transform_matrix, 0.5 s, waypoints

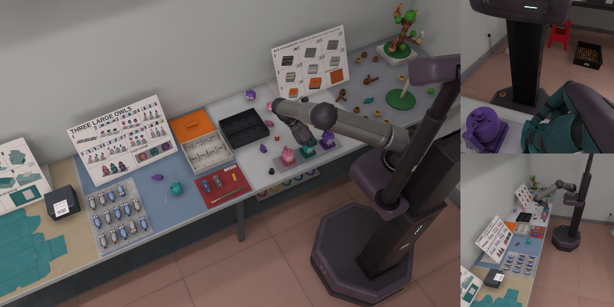R 390 169 96, -5 -53 -85, -100 5 2, 0, tips 15 37 124, 16 59 126, 7 44 67, -10 41 60, -21 40 54. Base. Camera -463 922 1526, 54 -21 -81, -43 -90 -5
matrix: -0.033 -0.998 -0.045 0.390 -0.849 0.052 -0.525 0.169 0.527 0.021 -0.850 0.096; gripper: 0.000; thumb: 0.015 0.037 0.124; index: 0.016 0.059 0.126; middle: 0.007 0.044 0.067; ring: -0.010 0.041 0.060; little: -0.021 0.040 0.054
base: 0.000 0.000 0.000

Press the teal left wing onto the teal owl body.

matrix: 0.006 -0.997 -0.073 0.392 -0.832 0.036 -0.554 0.169 0.555 0.064 -0.830 0.087; thumb: 0.016 0.042 0.123; index: 0.016 0.054 0.124; ring: -0.010 0.041 0.059
